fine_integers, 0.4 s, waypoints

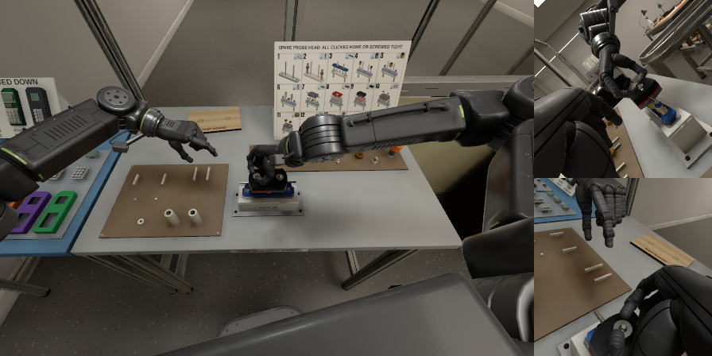R 431 -58 125, -15 42 -90, 95 31 -2, 6, tips 15 25 90, 16 50 92, 6 36 55, -8 34 50, -18 32 45. L 518 61 133, -15 -40 -90, 32 84 -43, 46, tips 12 1 103, 13 -79 103, 5 -36 62, -8 -33 55, -18 -32 50. Base. Head -13 53. Camera 126 -17 535, 58 -14 -80, -23 -97 0
43071,-5772,12468,-16102,-22168,-3576,585,1517,2497,9049,1563,5043,9171,570,3640,5519,-839,3422,4956,-1751,3229,4541,51785,6081,13312,-5399,-29401,6632,4575,1225,55,10267,1303,-7947,10332,549,-3615,6192,-835,-3333,5496,-1796,-3237,4974,0,0,0,-2284,9311

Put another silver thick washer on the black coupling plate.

43127,-5788,12040,-16104,-22168,-3579,0,1496,2838,8911,1597,4786,9058,567,3640,5588,-851,3442,4926,-1694,3219,4586,51778,6085,13315,-5399,-29401,6630,4561,1204,66,10250,1310,-7886,10329,550,-3616,6202,-845,-3338,5439,-1772,-3228,4966,11,-3,4,-2273,9299
